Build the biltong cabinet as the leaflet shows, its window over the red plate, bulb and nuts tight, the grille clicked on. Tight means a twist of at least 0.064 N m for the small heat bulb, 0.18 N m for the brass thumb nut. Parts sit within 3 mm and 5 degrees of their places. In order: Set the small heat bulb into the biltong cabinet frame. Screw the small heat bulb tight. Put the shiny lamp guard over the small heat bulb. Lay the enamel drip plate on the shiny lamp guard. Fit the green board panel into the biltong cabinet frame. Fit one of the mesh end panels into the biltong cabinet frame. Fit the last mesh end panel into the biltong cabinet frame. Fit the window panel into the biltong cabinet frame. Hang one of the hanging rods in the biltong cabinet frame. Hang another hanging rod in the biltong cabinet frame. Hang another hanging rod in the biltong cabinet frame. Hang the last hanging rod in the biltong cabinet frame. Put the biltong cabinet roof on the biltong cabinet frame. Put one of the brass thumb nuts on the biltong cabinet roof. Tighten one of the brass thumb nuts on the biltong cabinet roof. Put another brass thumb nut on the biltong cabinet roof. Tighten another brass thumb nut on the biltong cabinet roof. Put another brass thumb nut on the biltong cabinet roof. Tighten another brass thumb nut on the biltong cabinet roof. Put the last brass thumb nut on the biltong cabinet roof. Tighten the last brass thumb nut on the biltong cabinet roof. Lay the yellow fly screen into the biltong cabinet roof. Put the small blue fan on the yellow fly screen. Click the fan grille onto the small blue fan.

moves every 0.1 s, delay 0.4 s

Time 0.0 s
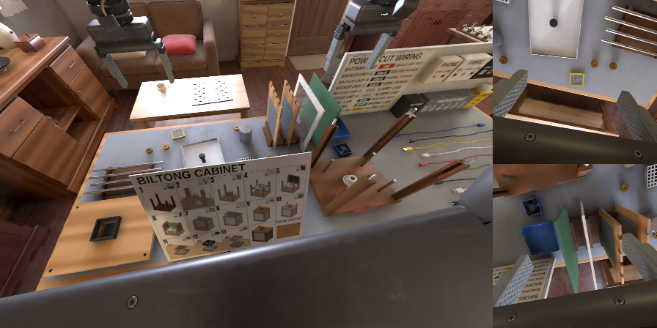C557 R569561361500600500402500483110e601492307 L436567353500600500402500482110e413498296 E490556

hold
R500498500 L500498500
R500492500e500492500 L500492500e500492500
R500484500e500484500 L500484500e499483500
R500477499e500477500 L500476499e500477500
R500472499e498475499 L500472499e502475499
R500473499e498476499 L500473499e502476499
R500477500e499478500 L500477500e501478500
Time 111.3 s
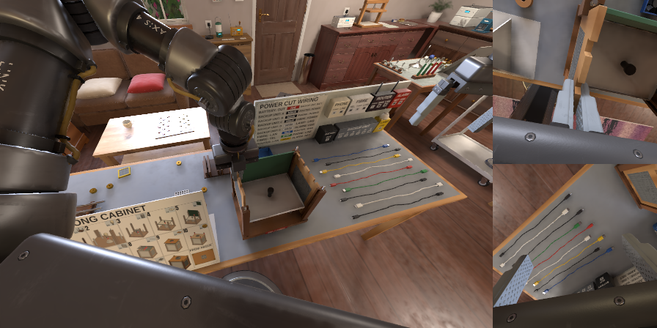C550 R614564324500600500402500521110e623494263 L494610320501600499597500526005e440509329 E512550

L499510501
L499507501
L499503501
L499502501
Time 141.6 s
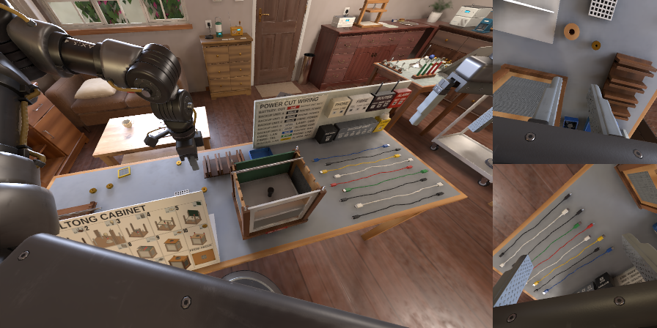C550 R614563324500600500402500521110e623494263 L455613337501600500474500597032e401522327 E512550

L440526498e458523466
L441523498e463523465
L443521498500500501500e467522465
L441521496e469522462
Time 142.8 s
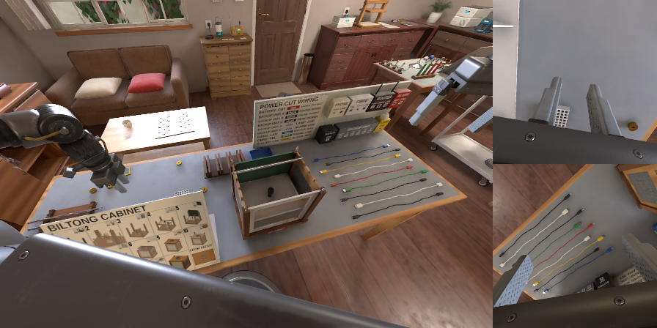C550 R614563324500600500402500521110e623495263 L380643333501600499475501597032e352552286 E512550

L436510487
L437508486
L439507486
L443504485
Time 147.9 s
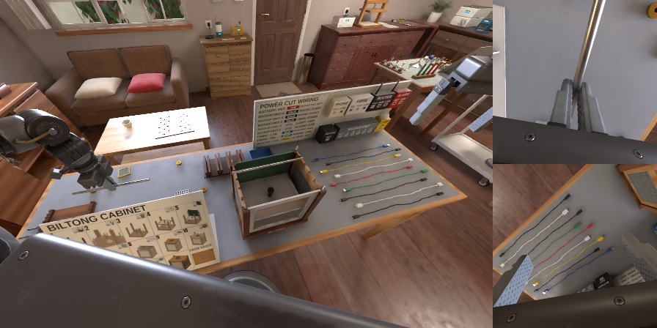C550 R614563324500600500402500521110e623494263 L373644335500600501476499597009e350558282 E512550

L563474510e537460542
L563474508e540467540
L562477505e541469535
L562480504e546469533
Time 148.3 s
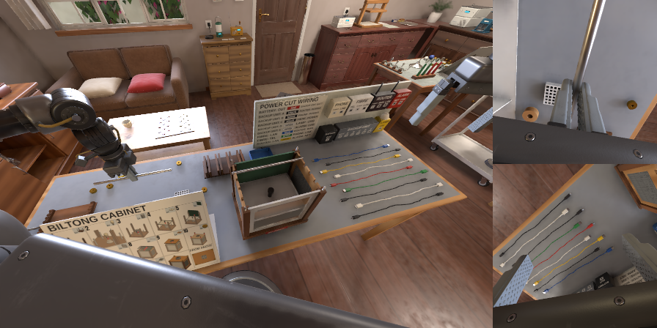C550 R614563324500600500402500521110e623494263 L398633339500600501476499597009e358550297 E512550

L560482504500499500500e548473530
L562480503e550478528
L563478502e551479524
L563477500e553479520
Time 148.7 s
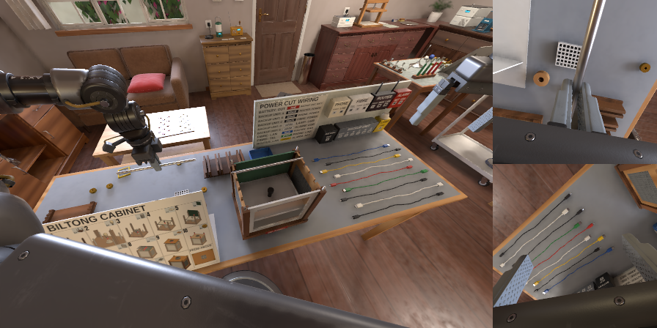C550 R614563324500600500402500521110e623494263 L424622342500600500476500597009e374535313 E512550

L562479498e553482516
L563483496e555486514
L565488495e558489512
L567490494500499499500e561491509
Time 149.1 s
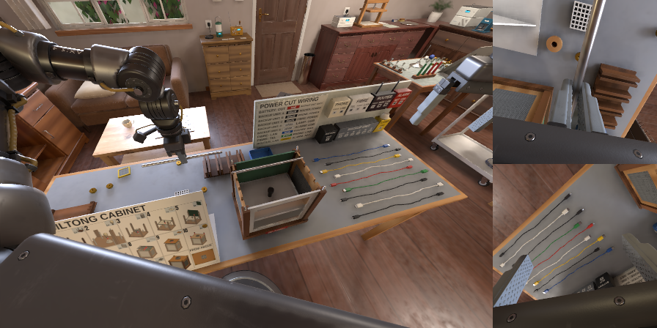C550 R614563324500600500402500521110e623494263 L450614344499600501475499597009e396524325 E512550

L566492493e561494505
L567495491e563497502
L565500489
L562505487
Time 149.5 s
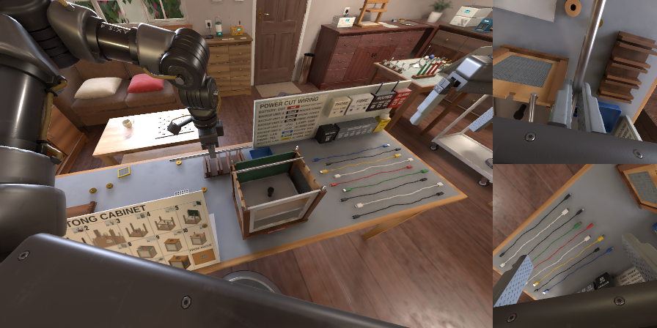C550 R614563324500600500402500521110e623494263 L476607342499600500475499597009e420518331 E512550

L558509487
L544512488
L530513489
L514516494
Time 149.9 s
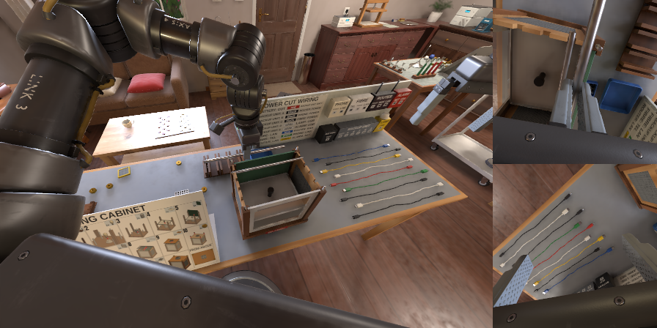C550 R614563324500600500402500521110e623494263 L504605339500600500474500597009e446516332 E512550

L503518497e507508501
L499512500e502504501
Le501503501
hold
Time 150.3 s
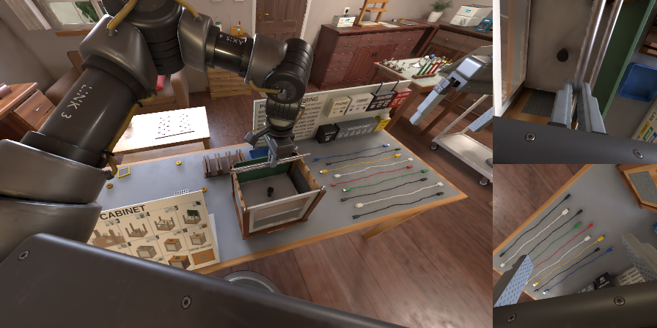C550 R614563324500600500402500521110e622494263 L523609333500600500474500597009e465521331 E512550

hold
hold
hold
hold
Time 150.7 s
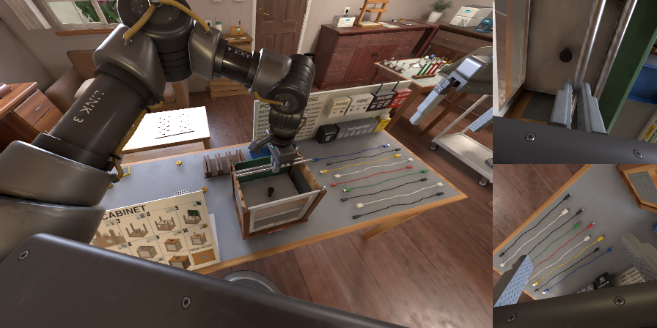C550 R614563324500600500402500521110e623494263 L525614333500600500474500597009e467524331 E512550

hold
L497503499
L494507498
L495511498
L498511500
L500510500
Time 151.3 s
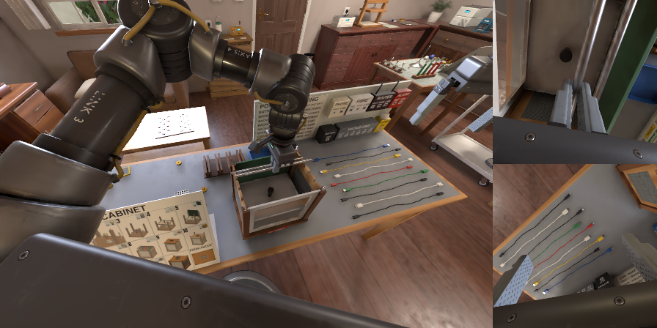C550 R614563324500600500402500521110e623494263 L525614333500600500474500597009e467524331 E512550

L500507500
L500505500
L500504500
hold
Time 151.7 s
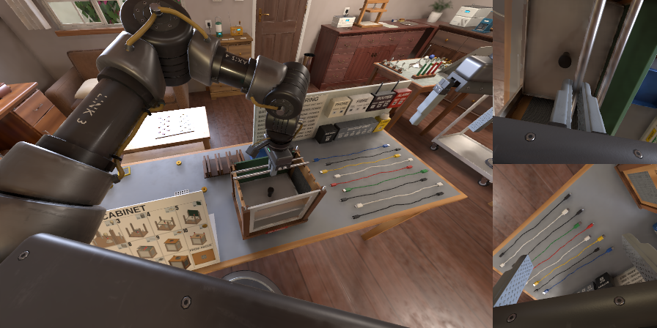C550 R614563324500600500402500521110e623494263 L523618332500600500474500597009e466527332 E512550

L499501500
hold
hold
L500500500500500500515
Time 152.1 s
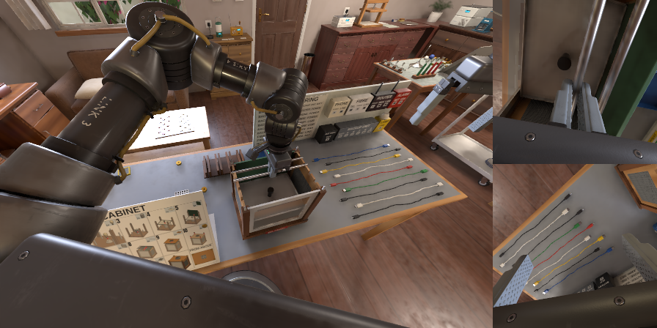C550 R614563324500600500402500521110e623494263 L523621332500600500474500597009e466529333 E512550

L500500500500500500510
hold
hold
hold
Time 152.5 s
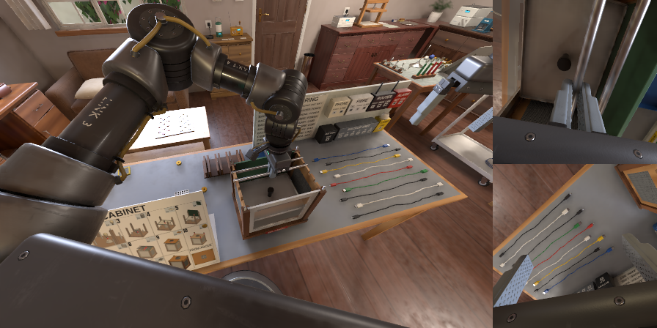C550 R614563324500600500402500521110e623494263 L523621332500600500474500597009e466529333 E512550

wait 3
L500489500
L499479501
L494477499
L486482496e485484498
